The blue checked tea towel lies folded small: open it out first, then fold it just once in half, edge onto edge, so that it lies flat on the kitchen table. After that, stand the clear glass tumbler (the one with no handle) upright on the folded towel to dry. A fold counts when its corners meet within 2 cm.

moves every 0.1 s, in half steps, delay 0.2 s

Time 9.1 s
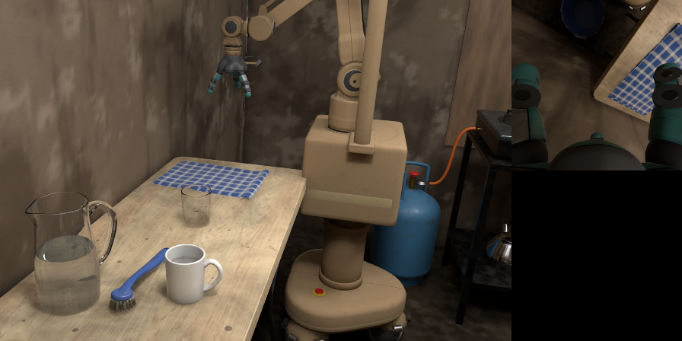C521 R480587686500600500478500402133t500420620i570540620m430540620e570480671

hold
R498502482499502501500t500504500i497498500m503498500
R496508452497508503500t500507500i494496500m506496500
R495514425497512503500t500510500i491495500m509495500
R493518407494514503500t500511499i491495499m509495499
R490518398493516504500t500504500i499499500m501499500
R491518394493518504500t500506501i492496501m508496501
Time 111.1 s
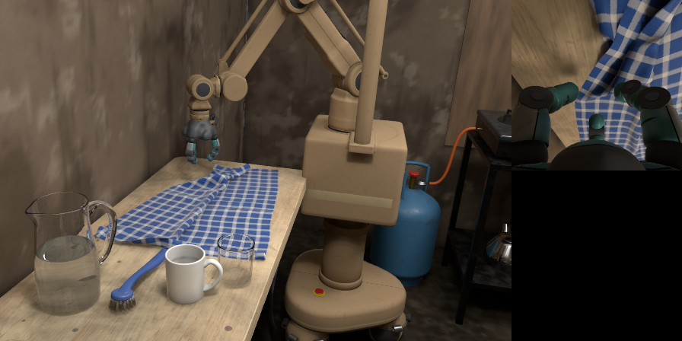C521 R458628613499600500560500420047t500466619i529517620m471517620e527506642

R494544489t500511500i489494502m510494502
R499540496t500505498i491495497m509495496
R499534499t500501500i496498499m504498499
R500520500t500502500i497498500m503498500
Rt500503499i495497498m505497499
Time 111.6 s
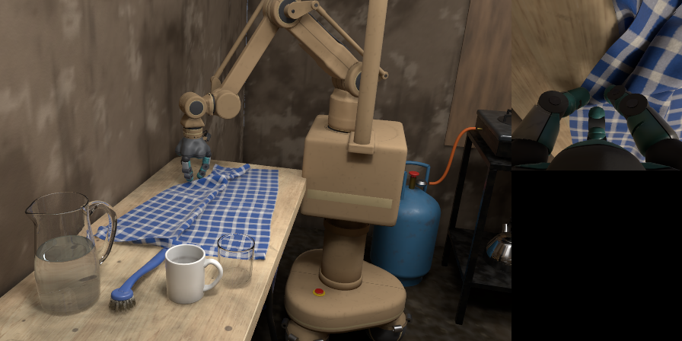C521 R454642607500600500564500423016t500480619i515509621m485509621e519517637

Rt500510494i485491489m515492489
Rt500502500i499499500m501499500
R500500500t500502499i497499498m503498498
R500502500t500505497i492495494m508495494
R500504500t500497502i503502502m497502502
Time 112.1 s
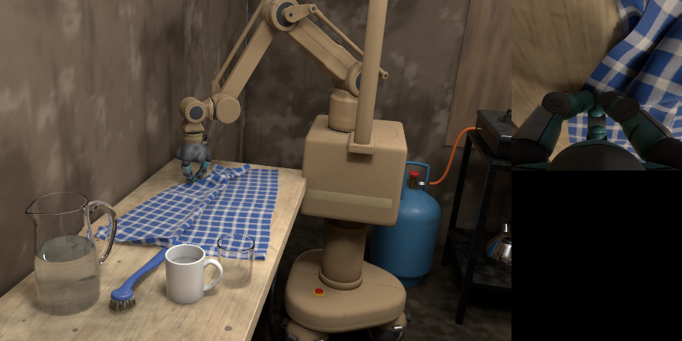C521 R454643607500600500564500423002t500486616i508505618m491505618e518518637

R500504500t500501500i498499499m502499499
R501504501t500504497i492495493m509495493
R501506501t500497502i504502502m496502502
R500506500t500498501i502501501m499501501
R500506500t500501499i496498497m504497497
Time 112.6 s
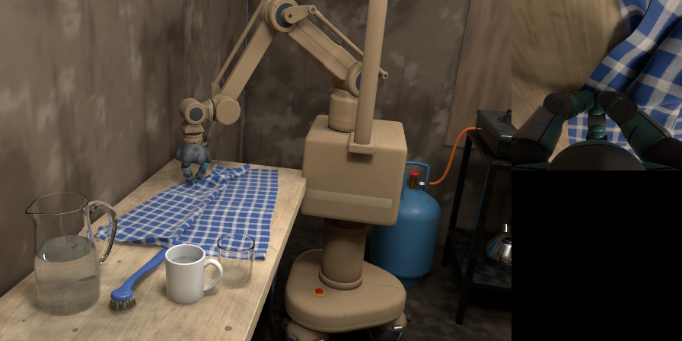C521 R454644607500600500564500423001t500487617i508505619m491505619e518519637

R500500500t500507495i491495493m510494492
Rt500506496i492495494m509495493
hold
hold
hold
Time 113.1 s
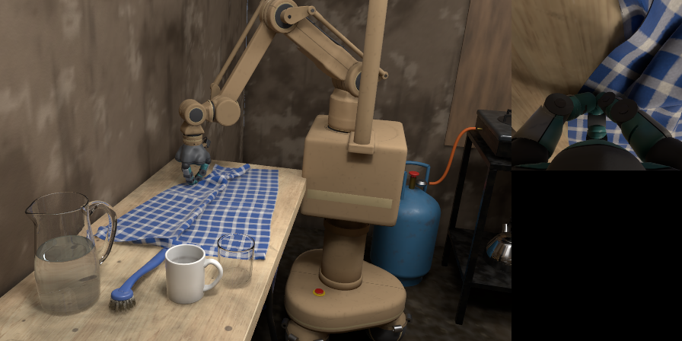C521 R454645607500600500564500423000t500488615i508505618m492505619e517519637

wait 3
R499500501t500502499m507496495
R483500506
R466498509
R456500511i494496496
R455500512t500501499i496497497m505497496
R456500513
R456500513500502500500
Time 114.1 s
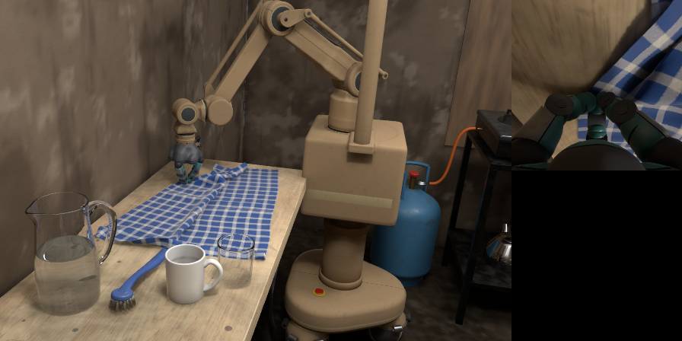C521 R447645609500600500564500423000t500488616i508505619m492505619e515521638

R455500512
R456500511500500500500t500502499i495497496
R459500511i494497496m506496496
R465500510
R479490507
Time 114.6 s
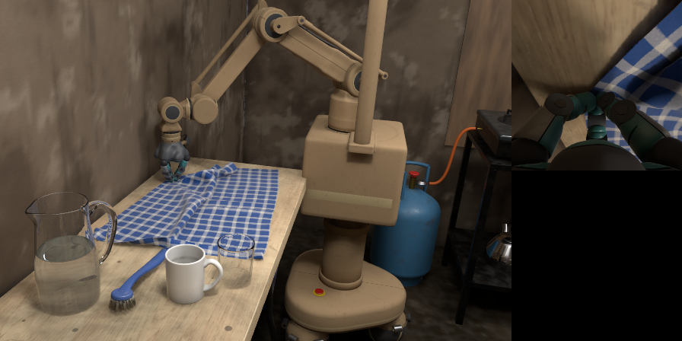C521 R435645612501600500563500423000t500488616i508505619m491505619e510528640

R493478502t500504499
R500458500t500502501i497498498m504498498
R503440500t500495503i506503503m494503503
R501430501
R500430500t500495502
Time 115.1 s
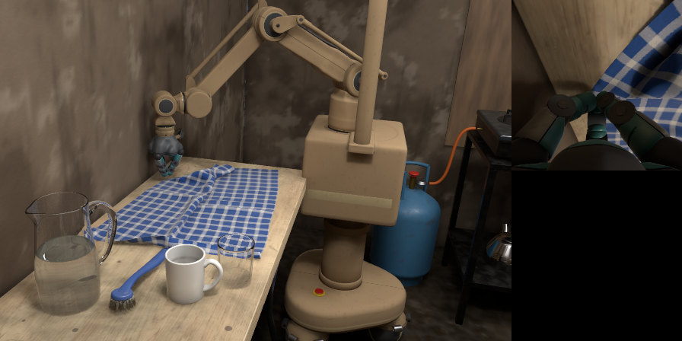C521 R432637613500600500563500423001t500488618i509505620m491505619e512524642

R500456500
R501484499
hold
hold
R511498508500510500500t500498500i501501501m496502502
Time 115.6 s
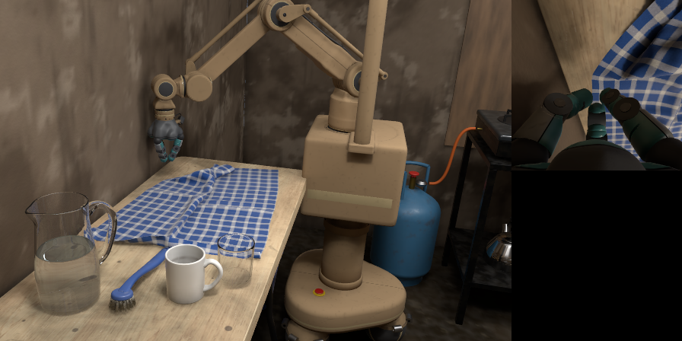C521 R432628613500600500563500423010t500483619i514508622m489506621e515518643

R524498515500520500500t500495500i505503498m493504499
R533498521500526500500t500495500i507504499m490506500
R536498521500528500500m491505500
R537498522500528500500i504502499m494503499
R537496522500528500500
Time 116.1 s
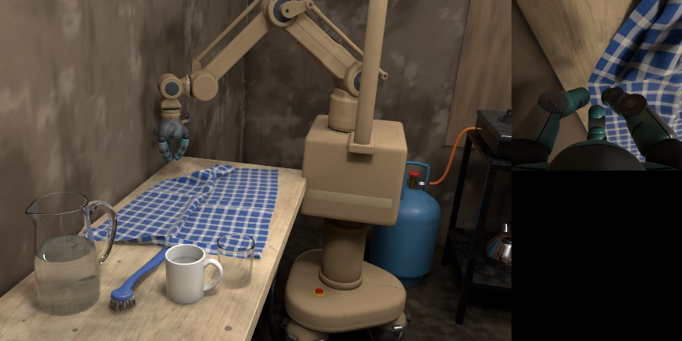C521 R438628617500600500549500413021t500478619i518510621m483510620e518514645

R536496521500528500500
R534498522500528497500
R536498524500528497500
R537498522500528500500
R536496521500530500500
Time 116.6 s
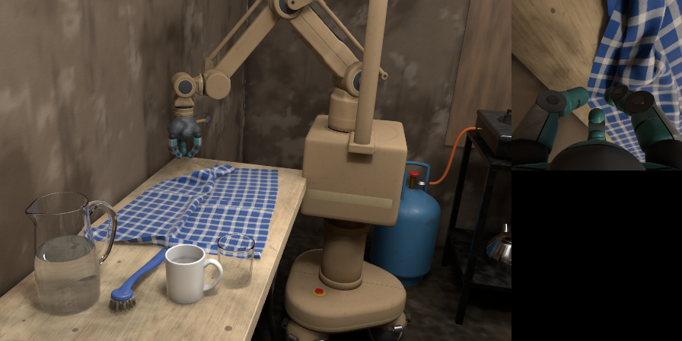C521 R447627623500600500526500403024t500478620i519511620m481511619e522508647

R536498521500530500500
R534498522500528500500
R536498521501526499500
R530498518501522499500
R521498512500518500500
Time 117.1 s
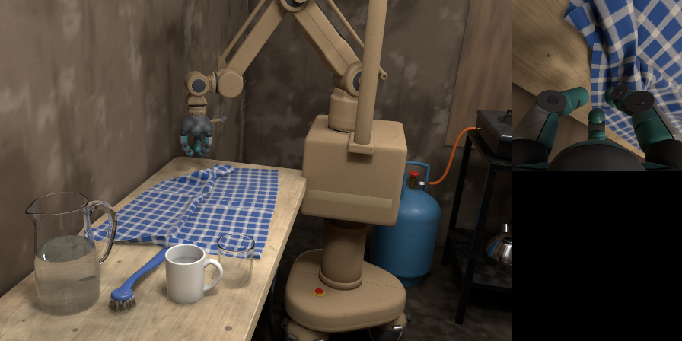C521 R457627628500600500500500400024t500478620i519511620m481511619e527503650

hold
R504500501
R501500501
hold
R500498500t500502500i498499501m501499500
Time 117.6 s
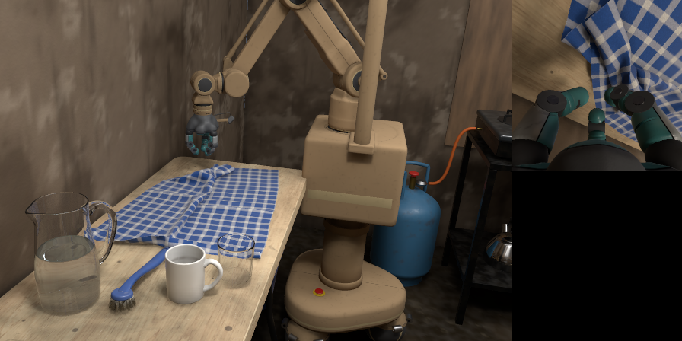C521 R460627630500600500492500400024t500478620i519511620m481511619e528502651

R497504497500490500500t500505500i495497502m504498503
R496508496500480500500i495497502m505497503
R494510494500474500500t500502499i494497500m506496501
R494510494500472500500t500506496i488493494m511494492
R493512493500470500500t500501500i498499500m503498499
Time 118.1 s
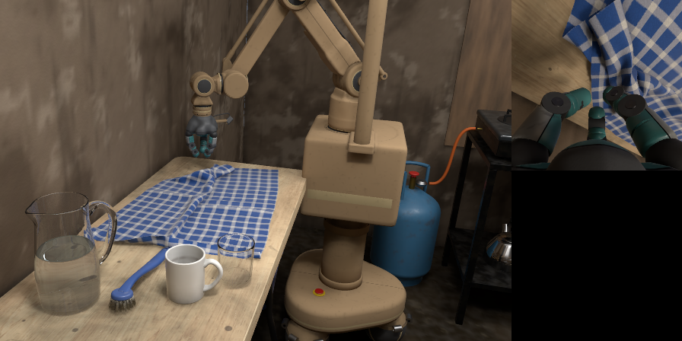C521 R459628629500600500504500400017t500482619i516509623m483510623e527503650

R493512493500470500500t500503499i496497497m505497497
R493512493500470500500t500506497i492496494m507496495
R494512494500470500500t500509494i487492490m512493491
R496512496500470500500t500497502i505503503m496502503
R496512496500470500500
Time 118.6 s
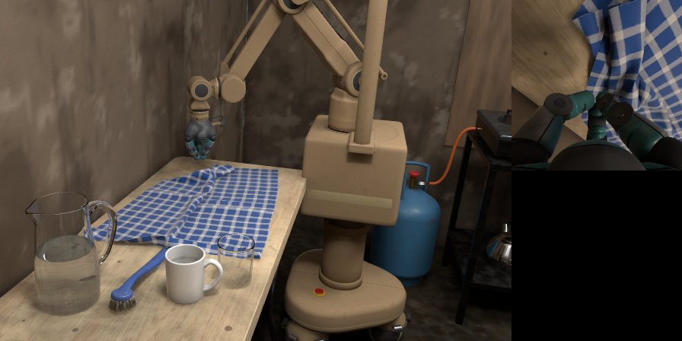C521 R457631627500600500530500405000t500488616i507504618m491505619e524506649

R496512496500472500500i507504504m495503503
R496514496500474500500m498501501
R496524496500480500500
R496534496500490500500
R497540497
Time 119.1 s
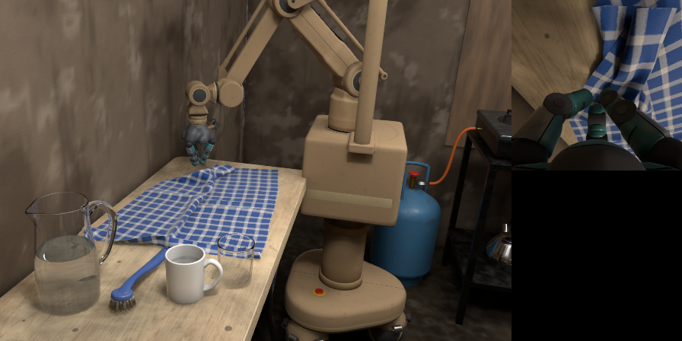C521 R456636626500600500552500415011t500483619i514508622m488507622e521510647

R499538499
R500524500
hold
hold
hold
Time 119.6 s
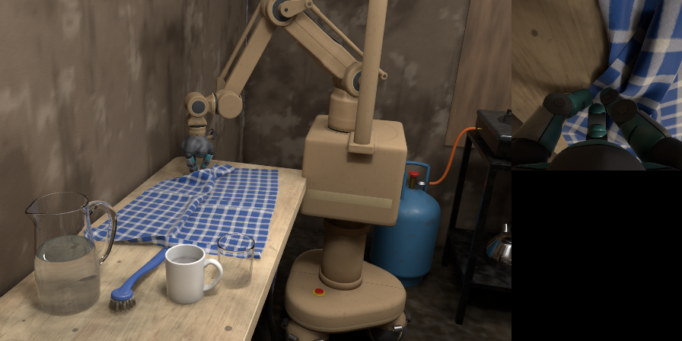C521 R455643626500600500553500415011t500483619i514508622m488507621e517515646

hold
R500502500
R501506501
R501506501
R500504500
R501504499
R501506499
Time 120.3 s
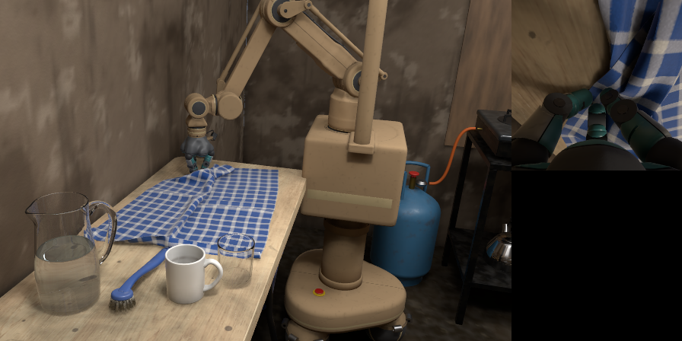C521 R455644626500600500553500415011t500483619i514508622m488507621e516516646

R500500500
hold
hold
hold
hold
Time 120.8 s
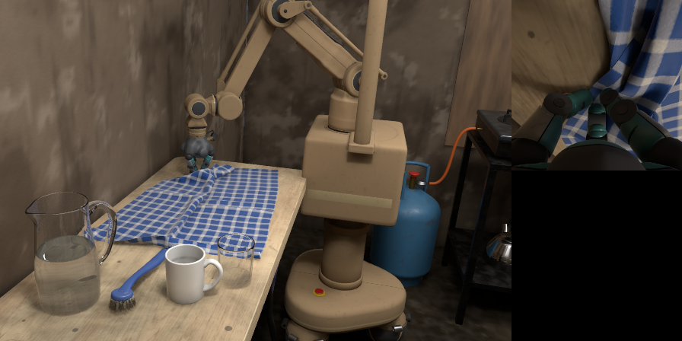C521 R455644626501600500553500415011t500483619i514508622m488507622e516516646

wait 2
R499502501500498500500i501501500
R490500510500494500500
R479500519500488500500
R473500524499484501500
R472500526500484503500i502501501
R474500527501486501500m498501501
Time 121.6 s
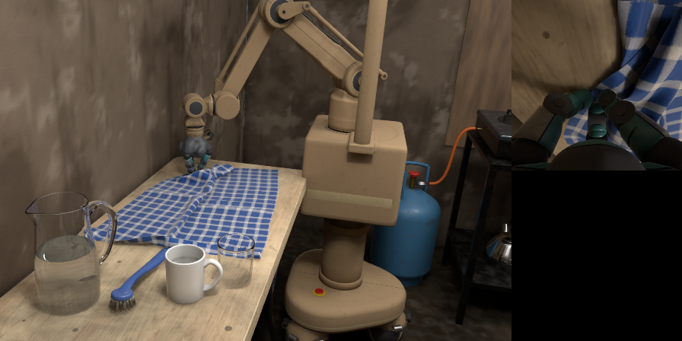C521 R452644629501600500559499420009t500483619i512507621m488507621e515517648

R475500526500484500500
R475500526500484500500m497501501
R478502526500484500500
R479502527500486500500i503501501
R481500529501486501500
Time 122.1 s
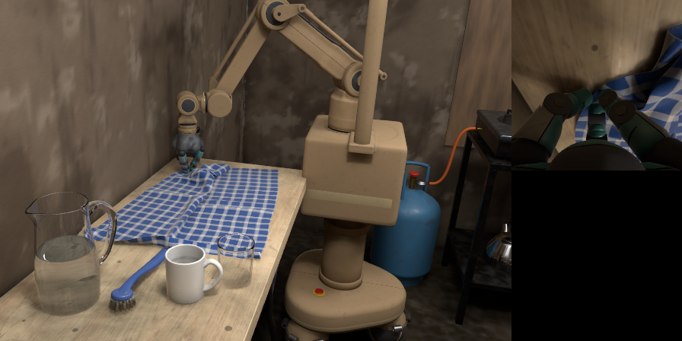C521 R445644636500600500570500429010t500483619i512507621m487507622e513519651

R481500529501484501500
R482500527500484500500i504502502m496502502
R483500526500486500500i505503502
R485500521499488501500m495503502
R492502514i505503502
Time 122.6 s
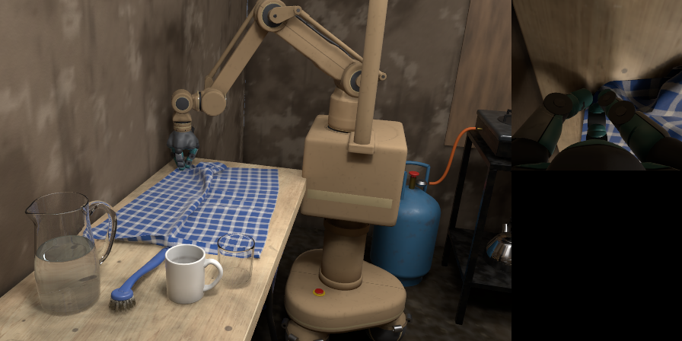C521 R440644643500600500579500439010t500483619i512507622m487508622e511520655

R497502506501498501500
hold
hold
R500500500500500500500i505503502
Ri506503502
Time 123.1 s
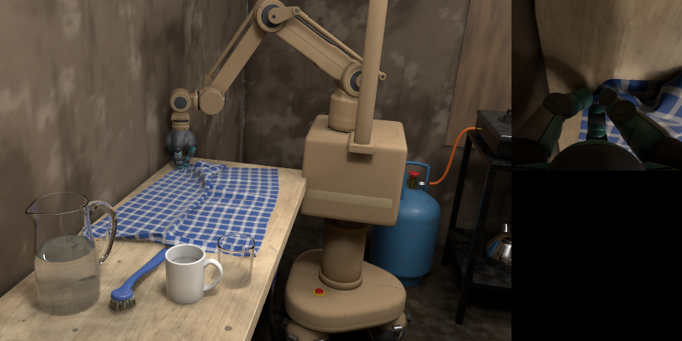C521 R439644644499600500581500442011t500483619i513507622m486508622e511520656

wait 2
R507480501
R516458504i506504502
R526454505500506500500i503502501m498501501
R531464508500512500500i501500500m499500500
R538480509500518500500i499500500
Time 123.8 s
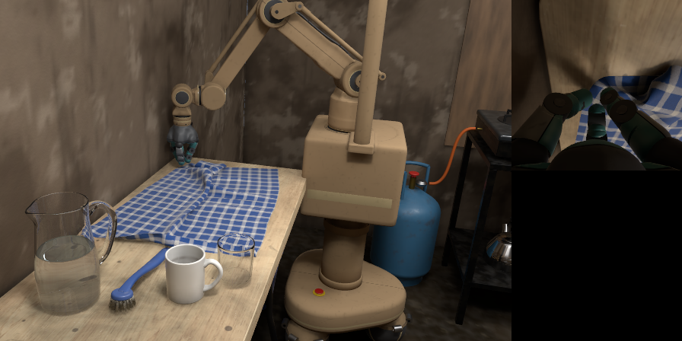C521 R442638645500600500580500440013t500483619i514508623m486508622e514515657

R540494511500522500500
R530512507500516500500
R518528504500508500500m498501501
R510536501
R503534500
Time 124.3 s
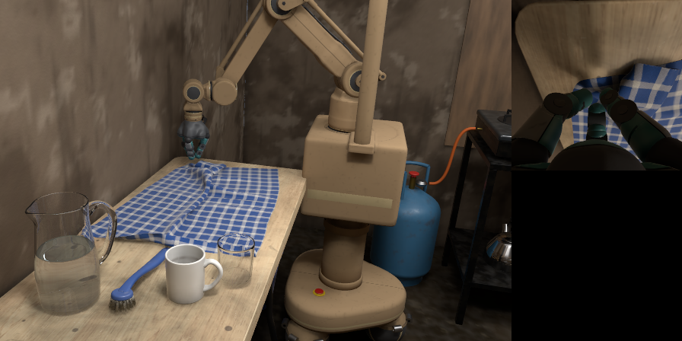C521 R450638647499600500571501430010t500483619i514508622m489507621e517511657

R500520500
R500508500
hold
hold
R500500500
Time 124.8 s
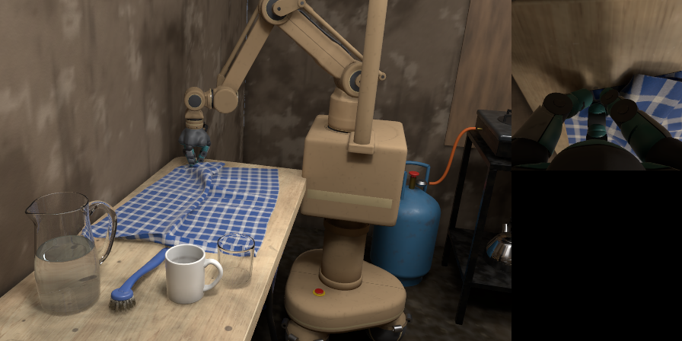C521 R450643647499600500571501430011t500483619i514508622m488507622e515515657

R500502500
R500504500
R500506500
R500506500
R500506500
R500500500
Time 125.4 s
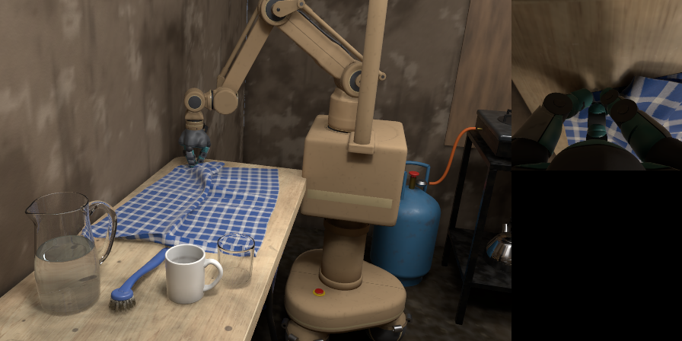C521 R450644647499600500571501430011t500483619i514508622m487507622e514515657

Rm498501501
hold
Ri501501500
hold
hold
hold
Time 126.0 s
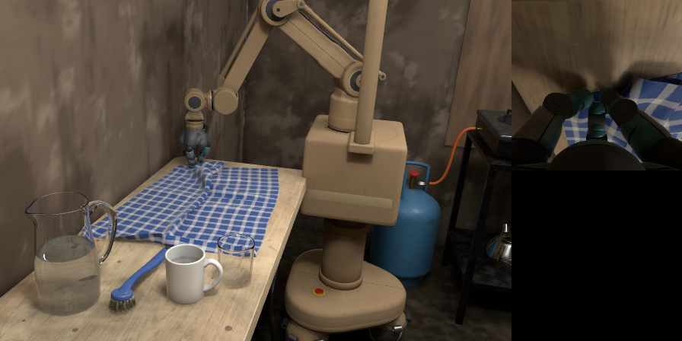C521 R450644647499600500571500430011t500483619i513508622m486508622e514515657

R500502503
R496502510500494500500i501501500
R490500521500488497500i502501500
R488500527500484497500
R489502528500484500500i500500501
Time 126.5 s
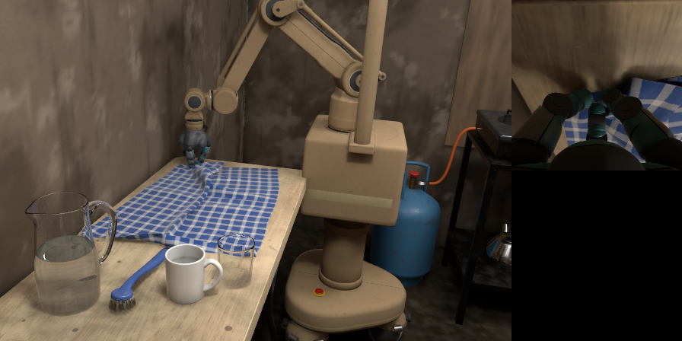C521 R450644648499600500573500432012t500483619i514508621m486508622e514516657

R488502527500484500500i498499500
R486502526500484500500i499499500
R486502523500482500500
R488502521501482501500
R488502519501484501500m501500499
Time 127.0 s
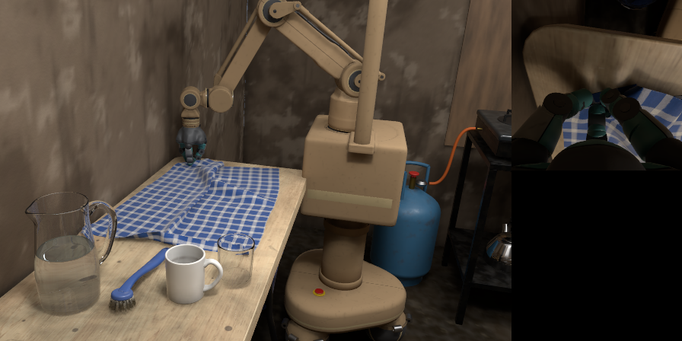C521 R446644655501600499582499443012t500483619i513508622m485508623e513517661

R488502519501484501500
R489502517500484500500
R489500514500486500500
R493500510i501501501
Ri502501501m497502501
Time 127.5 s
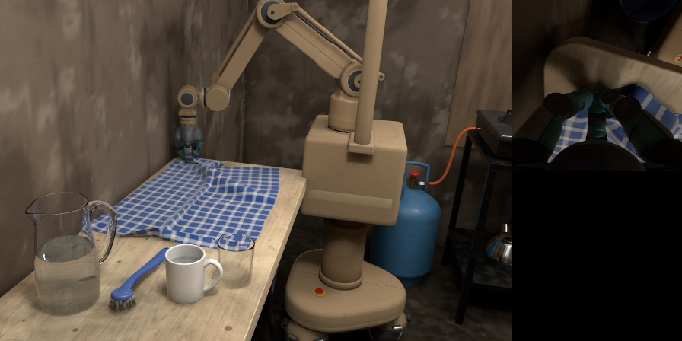C521 R443644660501600499590499457010t500483619i513508621m489507621e511518664

hold
Ri502501500m496502501
Ri503502500m495503502
R501496499i502501500
R507474493i500500499m495503502
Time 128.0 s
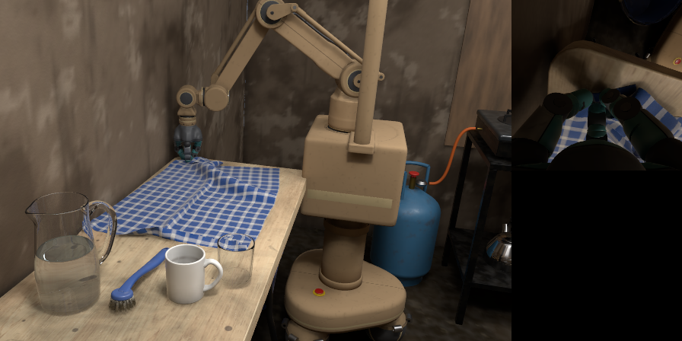C521 R443644660500600500591499458010t500483619i514508621m488507621e511518664

R512448484i497498499m496502501
R518436473i497498500m498501501
R522440460500504500500i498499501
R527458437500512500500i501500501
R533476412500518500500
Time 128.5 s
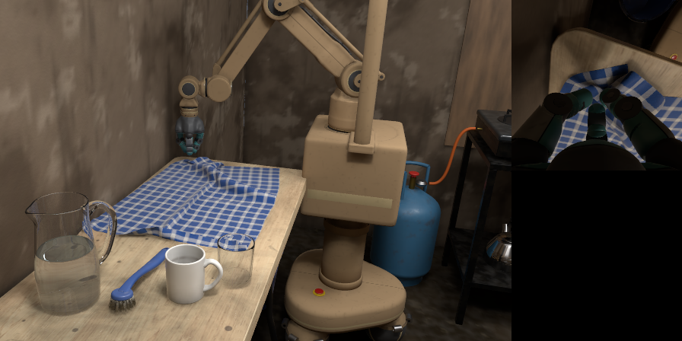C521 R446634656500600500591500458011t500483619i513508622m488507621e516511663

R534488396500520500500
R534492393500522500500
R535492395500522500500
R535490395499522499500
R534490396499520499500
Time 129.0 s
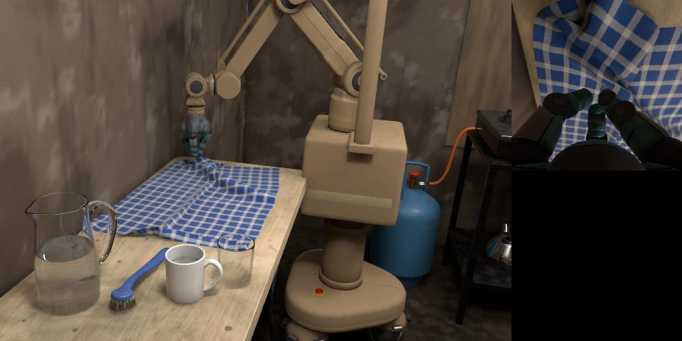C521 R454629632500600500582500443010t500483619i512507621m487508622e524506653

R535492395499520499500
R535494395500522500500
R535496395500522500500
R535498395497520500500
R535500395497520500500
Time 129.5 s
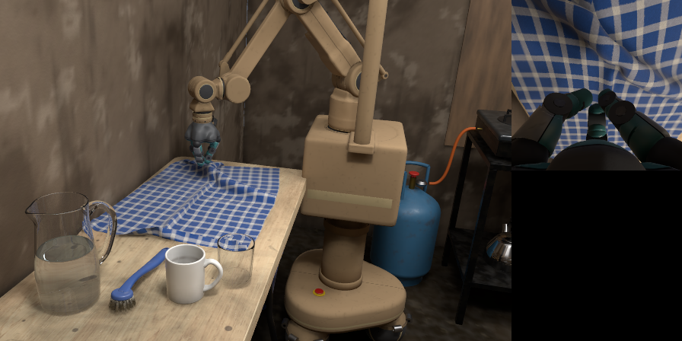C521 R464627602500600501568500427010t500483619i512507621m487508622e530505638

R535504395497518500500
R535508398497518500500
R537510396497518500500
R537512396497518500500
R537514396497516500500
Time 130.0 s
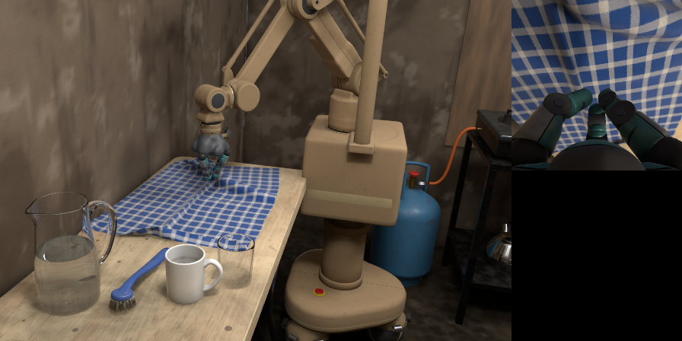C521 R473628575500600499554499416010t500483619i512507621m487508622e534509625

R535514398497516500500
R537514399497518500500
R537514396499518501500
R537514396499518501500
R535514398497516500500
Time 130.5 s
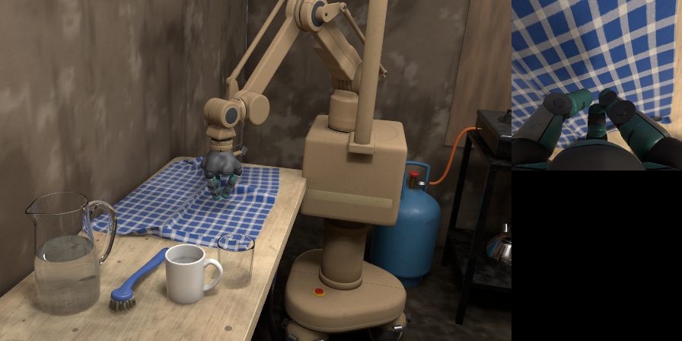C521 R481632550500600498542499409010t500483619i512507621m487508622e536516614

R531516405497516500500
R528518413497514500500
R519524435497508500500
R509530453497504500500
R501534465
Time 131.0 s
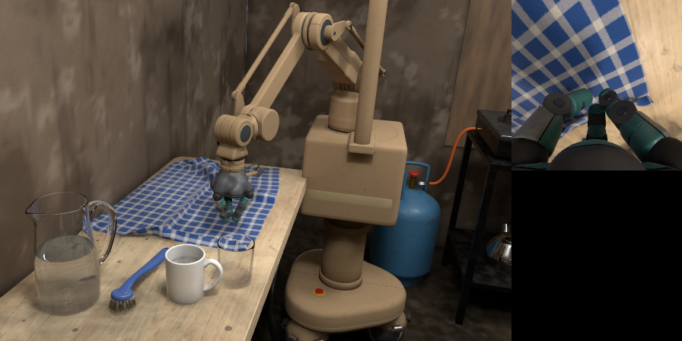C521 R489636525499600498529498404010t500483619i512507622m487508622e540527602

R500532472
R498522484
hold
hold
R501498501
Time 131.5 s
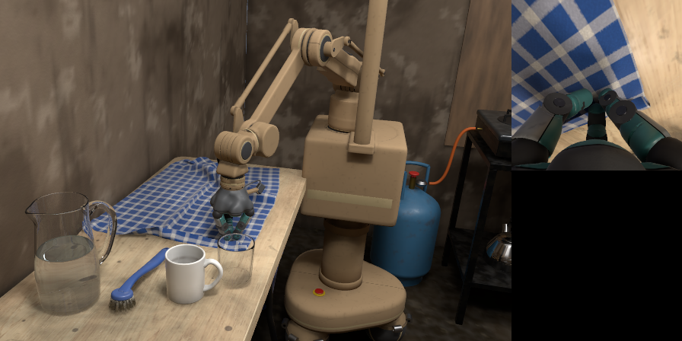C521 R490644518499600497528497404010t500483619i512507622m487508622e540538597

R500498497
R498498484
R494498472
R492500465
R491500463
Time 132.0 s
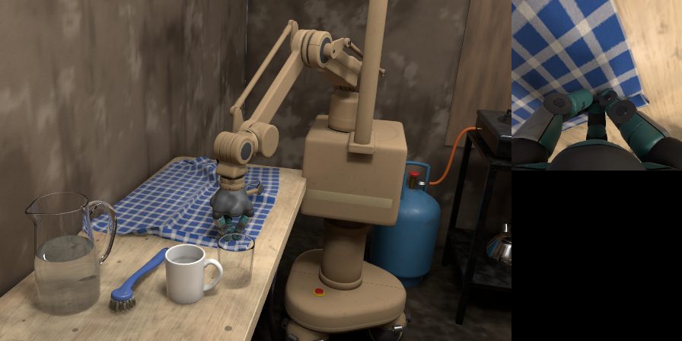C521 R489643516499600497528497404010t500483619i513507622m487508622e540539596

R492500462
R492500462
R491500463
R492496468
R494482477
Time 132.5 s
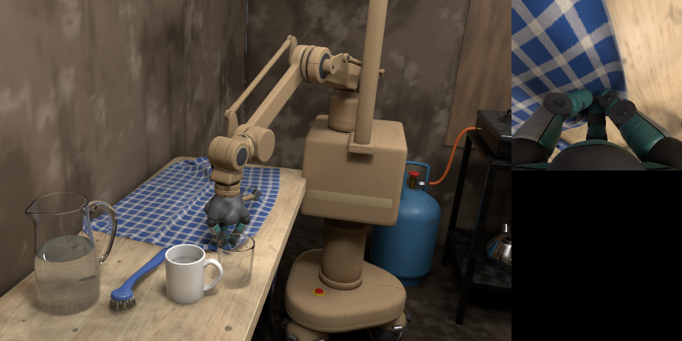C521 R487644506499600497528497404010t500483619i513507622m487507622e540549593

R498468493
R509460517
R518462537
R520468542
R518474537
